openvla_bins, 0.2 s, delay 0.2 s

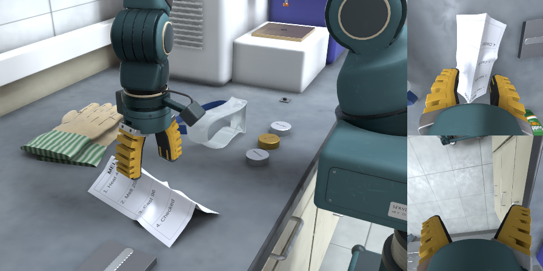R 596 -219 1080, 0 89 45, -89 -20 41, 87. L -83 40 692, 0 89 45, -70 32 -64, 53. Camera 1229, -1 -89 -45

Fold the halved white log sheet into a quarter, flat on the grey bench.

128 128 128 128 128 128 254 129 136 132 127 130 128 127
